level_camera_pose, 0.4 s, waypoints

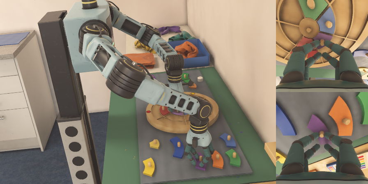R 147 776 942, 0 100 0, 88 0 -47, 11, tips 19 -14 131, 19 13 131, -19 14 131, -19 -13 131. L 92 747 1281, -6 99 -10, 29 -8 -95, 8, tips 19 12 131, 19 -12 131, -19 -8 129, -19 8 129. Base. Camera 812, -5 45 89, 99 10 0
R537694485500600500588500453011t500500500i500500500m500500500r500500500 L523687570494599490529492405008t500500500i500500500m500500500r500500500 B500500500

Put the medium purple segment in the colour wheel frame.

R537691485500600500588500453000t500510496i500484492m500485493r500515493 L523688569499600501529501404000t500496499i500506498m500503499r500497499
